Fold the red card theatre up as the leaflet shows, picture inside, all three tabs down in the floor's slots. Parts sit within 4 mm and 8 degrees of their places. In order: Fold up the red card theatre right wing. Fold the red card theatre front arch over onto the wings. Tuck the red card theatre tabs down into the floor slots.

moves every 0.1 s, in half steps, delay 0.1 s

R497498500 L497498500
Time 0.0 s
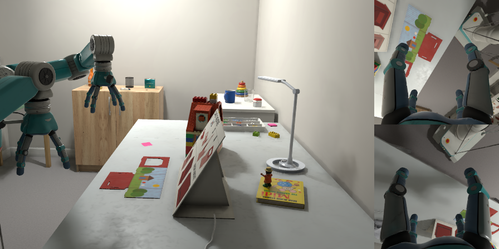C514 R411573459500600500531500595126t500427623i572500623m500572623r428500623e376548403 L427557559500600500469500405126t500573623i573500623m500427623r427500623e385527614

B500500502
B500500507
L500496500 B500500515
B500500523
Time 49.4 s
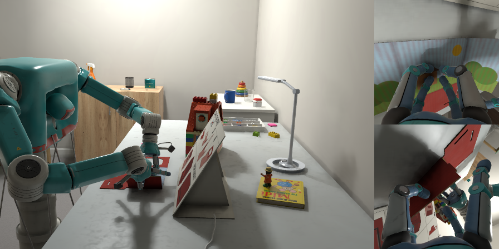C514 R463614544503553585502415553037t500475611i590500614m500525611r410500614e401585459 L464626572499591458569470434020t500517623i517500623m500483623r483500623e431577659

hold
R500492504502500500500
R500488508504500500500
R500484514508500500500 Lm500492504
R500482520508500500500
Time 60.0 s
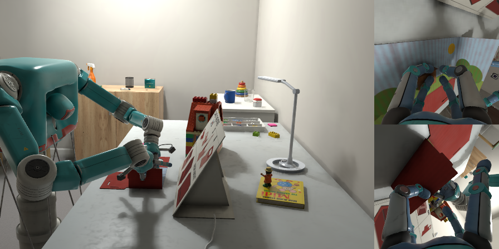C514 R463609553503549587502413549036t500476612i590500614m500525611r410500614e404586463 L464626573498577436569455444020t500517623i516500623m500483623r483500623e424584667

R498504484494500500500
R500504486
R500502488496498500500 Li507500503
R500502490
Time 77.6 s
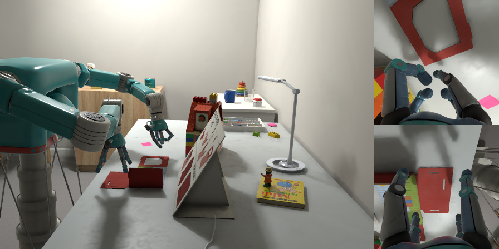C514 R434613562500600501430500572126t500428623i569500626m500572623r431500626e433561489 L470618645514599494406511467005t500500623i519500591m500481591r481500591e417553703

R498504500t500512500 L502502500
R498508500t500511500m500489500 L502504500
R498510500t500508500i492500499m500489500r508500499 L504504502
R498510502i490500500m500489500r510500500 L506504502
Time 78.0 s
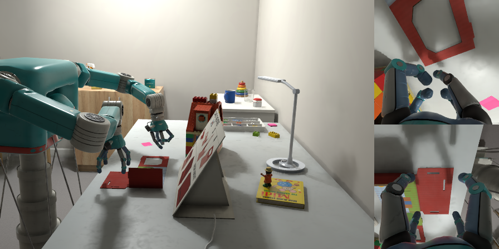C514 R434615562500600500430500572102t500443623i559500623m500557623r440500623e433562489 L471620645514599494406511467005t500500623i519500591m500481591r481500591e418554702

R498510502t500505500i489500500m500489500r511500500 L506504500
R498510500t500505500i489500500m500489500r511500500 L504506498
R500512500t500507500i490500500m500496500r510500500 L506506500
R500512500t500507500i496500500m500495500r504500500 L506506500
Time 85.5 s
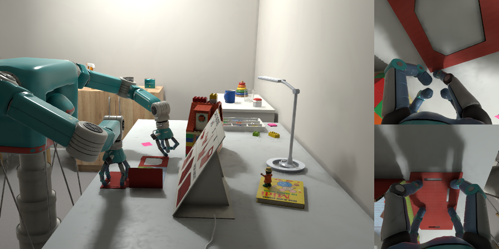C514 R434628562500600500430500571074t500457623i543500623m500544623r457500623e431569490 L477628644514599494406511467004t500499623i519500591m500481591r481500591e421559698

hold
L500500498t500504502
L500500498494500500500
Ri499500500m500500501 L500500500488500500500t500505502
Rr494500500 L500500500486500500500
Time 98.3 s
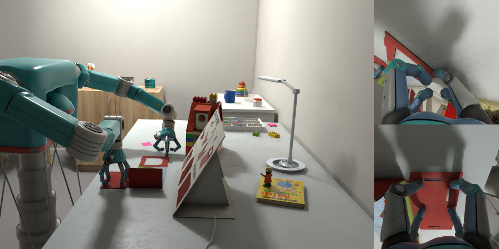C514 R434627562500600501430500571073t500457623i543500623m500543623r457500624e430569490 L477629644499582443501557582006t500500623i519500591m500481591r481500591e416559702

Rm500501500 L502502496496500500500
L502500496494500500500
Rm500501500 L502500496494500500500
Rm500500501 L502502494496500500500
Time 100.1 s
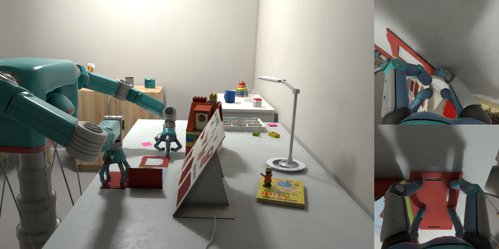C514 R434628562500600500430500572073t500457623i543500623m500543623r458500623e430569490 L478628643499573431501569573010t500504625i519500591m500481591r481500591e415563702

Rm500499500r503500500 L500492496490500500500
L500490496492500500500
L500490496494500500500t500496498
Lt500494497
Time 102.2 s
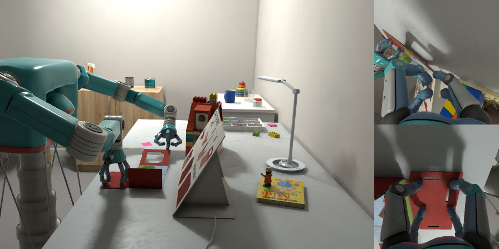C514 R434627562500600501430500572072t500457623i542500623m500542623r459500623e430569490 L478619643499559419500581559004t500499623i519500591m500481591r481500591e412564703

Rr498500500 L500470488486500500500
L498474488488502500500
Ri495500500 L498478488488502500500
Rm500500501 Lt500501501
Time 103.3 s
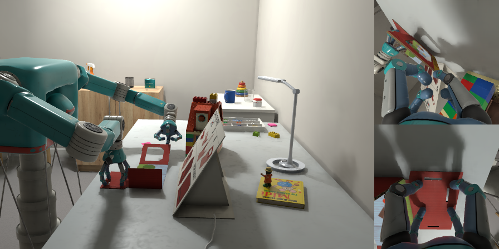C514 R434628562500600501430499572072t500457623i542500623m500542623r458500623e430569490 L478614641499550414500586550006t500500623i519500591m500481591r481500591e412565703

hold
hold
L498484494t500501501
L498472492
Ri498500501r495500501 L500460486
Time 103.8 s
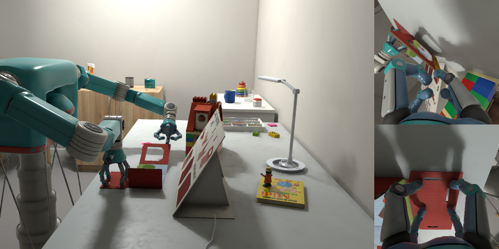C514 R434628562500600500430500572072t500457623i542500623m500542623r458500623e430569490 L478612640498550414500586550007t500501624i519500591m500481591r481500591e411564704

L502452480t500499500
Rm500502500 L501442470502498500500t500499499
L501438462504500500500
Ri499500500 L501436458504500500500
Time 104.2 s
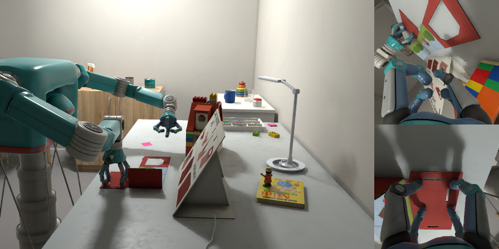C514 R434628562500600500430500572072t500457623i541500623m500542623r458500623e430569490 L478599634499552414500586552006t500500623i519500591m500481591r481500591e412557706

L499438454504500502500
L501442450506500500500
Ri500500501 L501446444508500500500
Rr494500500 L501452440508500500500
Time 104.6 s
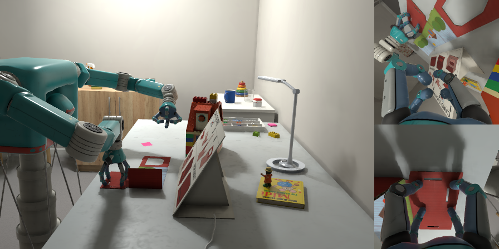C514 R434628562500600501430500571072t500457623i542500622m500543623r458500623e430569490 L478587623499556417500583556006t500500623i519500591m500481591r481500591e417550704

Rr494500501 L501456438510500500500
L499462436510500500500
Ri501500502r494500501 L499468432508500500500
L499474432508500500500
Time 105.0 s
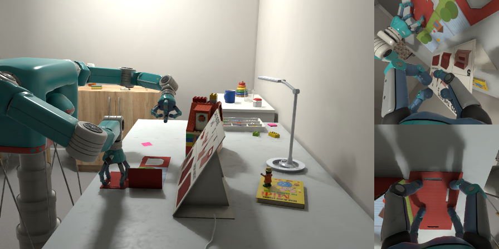C514 R434628562500600501430500571072t500457623i542500623m500543623r458500623e430569490 L477579609499561421500579561006t500500623i519500591m500481591r481500591e424544698

Rm500502501 L499478434510500500500
L499484434510500500500
Ri502500502 L499488434508500500500
L499494434508500500500
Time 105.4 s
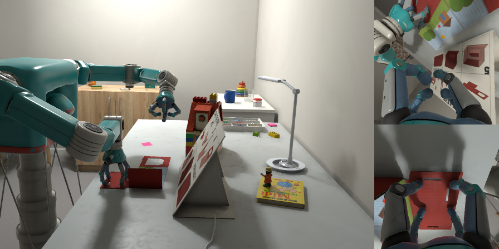C514 R434628562500600500430500571072t500457623i541500623m500543623r458500623e430569490 L477576594499567425501575567006t500500623i519500591m500481591r481500591e431539689

Rr494500501 L499498436510500500500
L499500438510500500500
Ri503500501 L499502442508500500500
Rr494500501 L497506446506500500500
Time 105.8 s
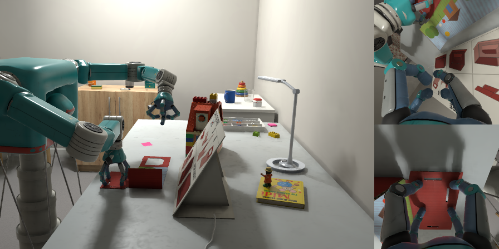C514 R434628562500600500430500571072t500457623i541500623m500543623r457500623e430569490 L476576581499572430501570572006t500500623i519500591m500481591r481500591e437536678

L499510450506500500500
L501512456506500500500
Ri504500502 L501512464504500500500
L500508474
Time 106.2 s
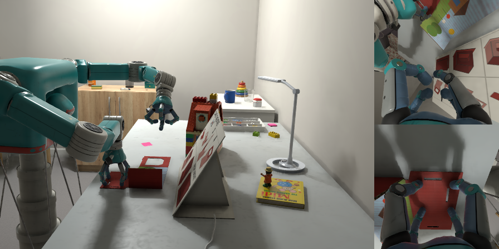C514 R434628562500600501430499571072t500457623i542500623m500543623r457500623e430569490 L476579571498574433501567574006t500500623i519500591m500481591r481500591e441536669

L498506480
Ri505500501
L500500496
hold
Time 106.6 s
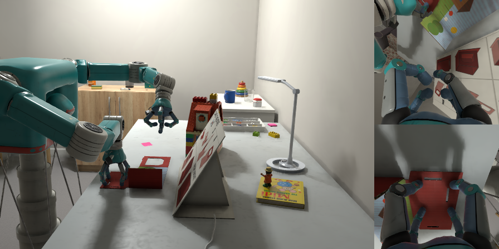C514 R434628562500600501430500571072t500457623i542500623m500543623r457500623e430569490 L476580568499574433501567574006t500500623i519500591m500481591r481500591e441536667

Ri505500501
hold
Ri506500501
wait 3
Rr493500500
L502500502
Ri507500501m500502500
hold
Rr496500500
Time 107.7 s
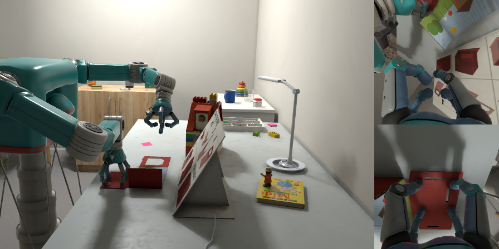C514 R434628562500600501430499571072t500457623i542500623m500543623r455500623e430569490 L476580569499574433501567574006t500500623i519500591m500481591r481500591e441536667

Rr497500501
L500498502
Ri507500502r498500501 L498500514
Ri507500502 L497502528502500500500
Rr498500501 L497502536
Rr498500501 L499502542502500500500
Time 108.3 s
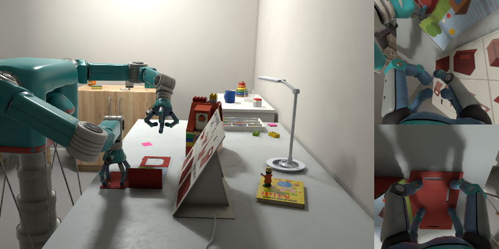C514 R434628562500600501430500571073t500457623i543500623m500543623r456500623e430569490 L476581573499575434501566575006t500500623i519500591m500481591r481500591e440536671

L497504548
Rr499500501 L495508552502500500500
L493510556
Rm500501501 L493512560502500500500
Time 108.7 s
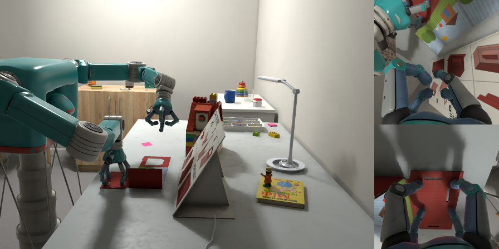C514 R434628562500600500430500571073t500457623i543500623m500543623r456500623e431569490 L475582584499576435501565576006t500500623i519500591m500481591r481500591e436537681

Rr499500501 L491514562502502500500
L489516562502502500500
Rm500500501 L485518562502500500500
Rm500499500r500500501 L483520564504500500500
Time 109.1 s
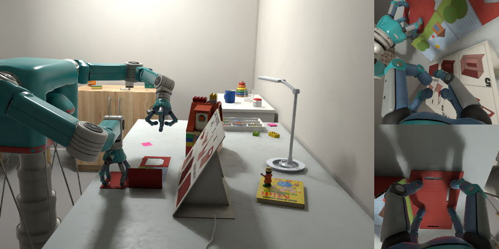C514 R434627562500600501430500571073t500457623i543500623m500544624r456500624e430569490 L473586597499576436502564576006t500500623i519500591m500481591r481500591e430538691

L483522566
Rr500500501 L485524566
Rr501500500 L483528564504500502500
L481528560
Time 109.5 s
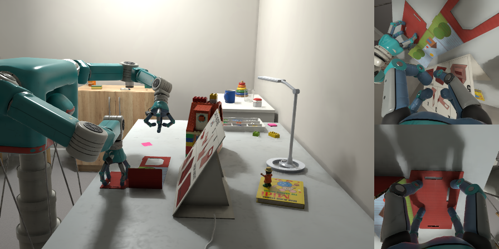C514 R434627562500600501430500571073t500457623i543500623m500543624r457500624e430569490 L470592612499578437502563578006t500500623i519500591m500481591r481500591e422539700

L481532556504502500500
Ri506500501 L481534554
L479536552502500500500
Rr501500500 L479536550502500500500
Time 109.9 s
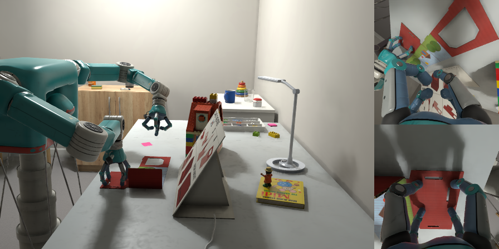C514 R434627562500600501430500571073t500457623i543500623m500543623r457500623e431569490 L466599625498579439502561579006t500500623i519500591m500481591r481500591e415541707

L481536548504500500500
Ri505500501 L481536542
Rm500499499 L481538536502502500500
L483536534504502500500
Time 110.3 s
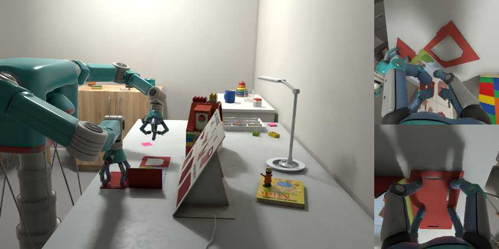C514 R434628562500600501430500571073t500457623i543500623m500543623r456500623e431569490 L462608635498580440502560580006t500500623i519500591m500481591r481500591e409542711

L487534530
Rr502500500 L488534526
Rm500500501 L490534522502500500500
L490534518
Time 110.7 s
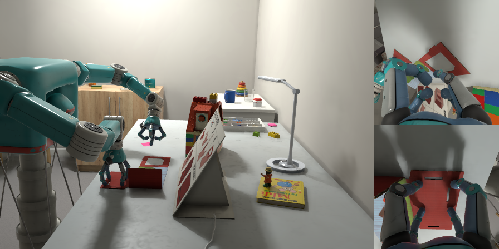C514 R434628562500600500430500571072t500457623i543500623m500542622r456500623e431569490 L459615641498581442503558581006t500500623i519500591m500481591r481500591e407544712

L492532512502500500500
L492530510
Ri504500502 L494526508
Rm500501500 L494524504
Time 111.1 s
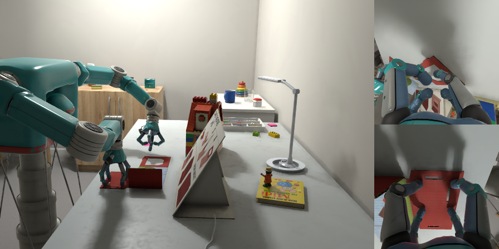C514 R434628562500600501430500571072t500457623i543500623m500542623r457500623e431569490 L457623644498582443503557582006t500500623i519500591m500481591r481500591e406548713

Rr503500500 L496520502
R496516496 L498516502
L500508502
hold
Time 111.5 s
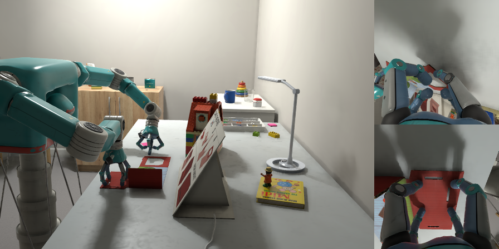C514 R434628563500600500430500571072t500457623i543500623m500542623r457500623e431569490 L457628645498582443503557582006t500500623i519500591m500481591r481500591e406550712

L500498500
Ri503500502m500501501
hold
Rr504500501 L500498500
L500500500
hold
L502500500
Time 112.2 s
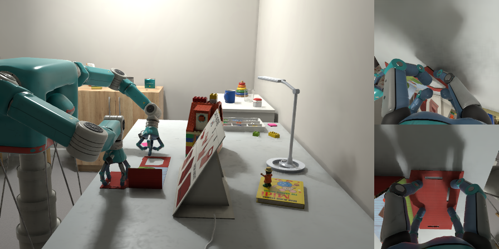C514 R434627563500600500430500571072t500457623i543500623m500542623r457500623e431569490 L457628645498582443503557582006t500500623i519500591m500481591r481500591e406550712

L502500500
Rm500502500
Ri502500501 L498500500
R496516494r504500500 L498502500
hold
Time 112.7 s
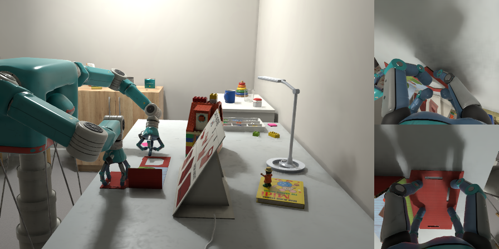C514 R434627563500600500430500571072t500457623i543500623m500542623r457500623e431569490 L457629645498582443503557582006t500500623i519500591m500481591r481500591e406551712

L500500498
L500498498t500501501
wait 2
L500498500
Lt500502501
Ri501500501r504500499
R498514496 Lt500502502
L500498498
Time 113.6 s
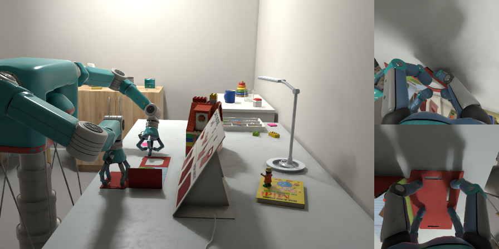C514 R434628562500600500430500571073t500457623i543500623m500543623r458500623e431569490 L457629645498582443503557582005t500499623i519500591m500481591r481500591e406551712

R498514496
L500500496
L500500496t500503501
Rr500500501 L500500496t500503501
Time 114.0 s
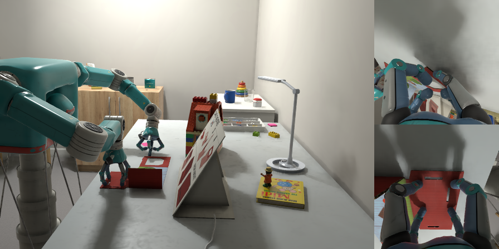C514 R434628562500600500430499571073t500457623i543500623m500543623r460500622e431569490 L457629645498582443503557582005t500499623i519500591m500481591r481500591e406551712

R496516496r499500501 L500500496
L500500496
Rr498500501 L500500496
Rm500501501 L498500496
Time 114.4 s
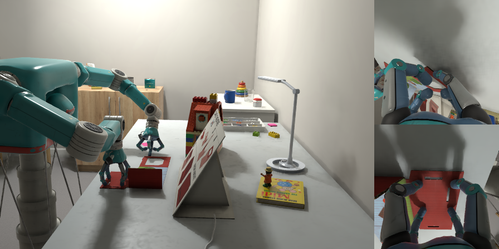C514 R434628562500600500430500571073t500457623i543500623m500543623r460500623e430569490 L457629644498582443503557582005t500499623i519500591m500481591r481500591e406551712

Rr497500501 L498500496t500503501
Ri500500502 L500500496
R498516496r496500501
L500498496t500503502
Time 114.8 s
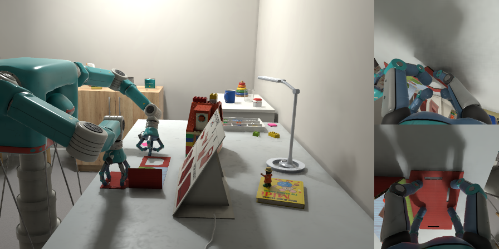C514 R434628562500600501430500571073t500457623i543500623m500543623r460500623e430569490 L457629644498582443503557582005t500500623i519500591m500481591r481500591e406551712

Rr495500501
L500500496t500503502
R498514496r494500501 L500500500
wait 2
Rr493500500
hold
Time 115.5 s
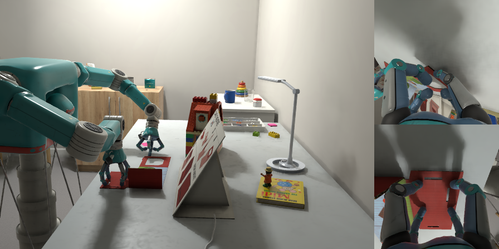C514 R434627562500600500430500571073t500457623i542500623m500543623r459500623e430569490 L457629644498582443503557582006t500500623i519500591m500481591r481500591e406551712

Ri501500501 Lt500502501
Rr495500501
Rr497500501 L500500498498500500500
Rr498500501 L500500498496500500500
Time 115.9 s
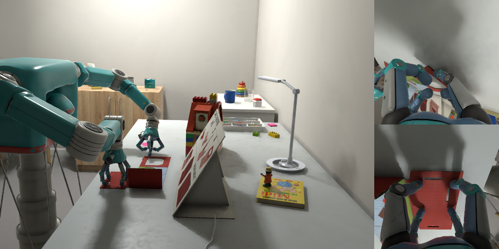C514 R434627562500600500430499571073t500457623i542500623m500543623r455500623e430569490 L457629644498582442503558582006t500500623i519500591m500481591r481500591e406551712

L500500496494500500500
Rr499500501 L500500496494500500500
Ri502500501 L500500496494500500500
L500500494494500500500
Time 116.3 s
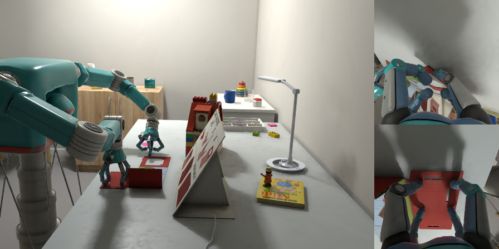C514 R434627562500600501430500571073t500457623i543500623m500543623r455500623e430569490 L457629644498579439503561579006t500501624i519500591m500481591r481500591e405552712

Rr500500501 L500500494494500500500
L500500494494500500500
Rr501500500 L500498494492500500500t500501500
Rm500501500 L500498492492500500500t500501500
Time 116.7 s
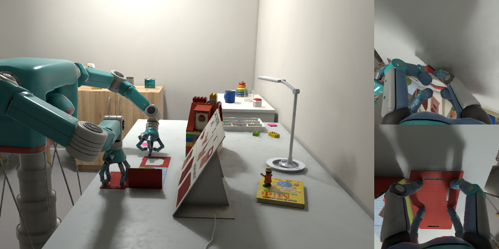C514 R434627562500600501430500571073t500457623i543500623m500543623r455500624e430569490 L457628643498576436502564576008t500502624i519500591m500481591r481500591e404553712

Rr502500500 L500498492492500500500t500499500
L500496494492502500500
L500496494492502500500
Rm500500499r503500500 L500494494492500500500t500497498
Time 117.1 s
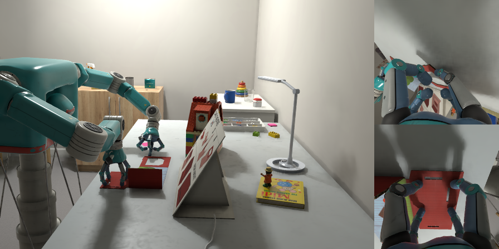C514 R434628562500600500430500572073t500457623i543500623m500543623r455500623e430569490 L457628643498573432503568573009t500503625i519500591m500481591r481500591e404555713

L500492494490500500500t500496498
Ri501500501r503500500 L500490494490500500500t500495497
Rm500500501r503500500 L498490494492500500500t500494497
Rm500500501 L498492494t500493497
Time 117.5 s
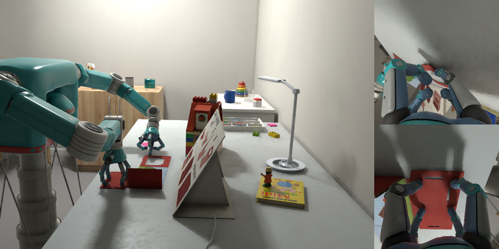C514 R434628562500600500430500572073t500457623i544500623m500543622r456500623e430569490 L457627643498569428502572569009t500503625i519500591m500481591r481500591e403556713

Ri500500501r503500500 Lt500493496
hold
Ri499500501
Rr503500500
